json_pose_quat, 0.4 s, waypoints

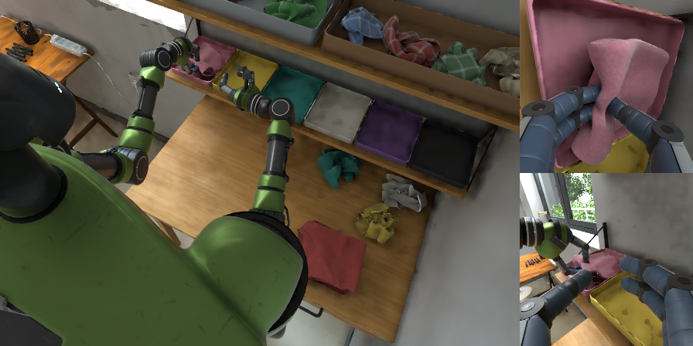R 689 168 1250, 64 76 -10, 76 -65 0, 28, tips 0 -23 146, 12 22 146, -12 22 146. L 771 380 1149, 56 0 -83, 83 -4 56, 3, tips 0 6 144, 12 -13 145, -12 -15 145. Base. Camera 4 -274 2017, 45 22 -86, 46 -89 1
{"right": {"position": [0.689, 0.168, 1.250], "rotation": [0.282, -0.672, -0.313, -0.609], "gripper": 0.028, "thumb": [0.000, -0.023, 0.146], "index": [0.012, 0.022, 0.146], "middle": [-0.012, 0.022, 0.146]}, "left": {"position": [0.771, 0.380, 1.149], "rotation": [0.202, 0.689, 0.663, 0.210], "gripper": 0.003, "thumb": [0.000, 0.006, 0.144], "index": [0.012, -0.013, 0.145], "middle": [-0.012, -0.015, 0.145]}, "base": [0.000, 0.000, 0.000]}

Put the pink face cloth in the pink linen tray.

{"right": {"index": [0.012, 0.022, 0.147], "middle": [-0.012, 0.022, 0.147]}, "left": {"position": [0.767, 0.378, 1.147], "rotation": [0.201, 0.690, 0.663, 0.210], "gripper": 0.000, "thumb": [0.000, -0.009, 0.135], "index": [0.012, 0.000, 0.140], "middle": [-0.012, -0.003, 0.141]}}
